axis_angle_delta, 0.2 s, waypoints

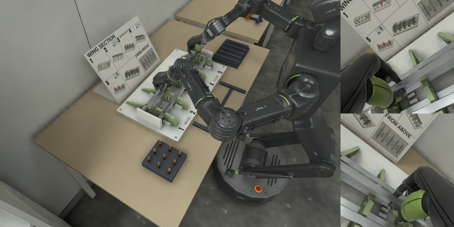R 555 -65 119, 0 0 -100, 100 -9 0, 2, tips 17 34 125, 16 57 126, 7 45 63, -10 43 56, -22 42 50. L 586 245 120, 1 0 -100, -100 8 -1, 1, tips 16 -36 124, 16 -59 125, 6 -44 63, -10 -43 56, -22 -42 51. Base. Camera 239 909 884, 26 -56 -78, -90 -43 0

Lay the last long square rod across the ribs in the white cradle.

right position: 0.0 -0.1 -0.4; rotation: -0.13 -0.23 -0.96 0.2; gripper: 0.0; thumb: 0.4 2.3 -0.9; index: 0.3 -2.0 -0.9; middle: 0.0 0.0 0.0; ring: 0.0 0.0 0.0; little: 0.1 0.0 0.0
left position: -0.1 0.1 -0.4; rotation: 0.35 -0.38 0.86 0.2; gripper: 0.0; thumb: 0.3 -1.9 -0.7; index: 0.3 2.1 -0.9; middle: 0.0 0.0 0.0; ring: 0.0 0.1 0.0; little: 0.0 0.0 0.0
base: 0.0 0.0 0.0
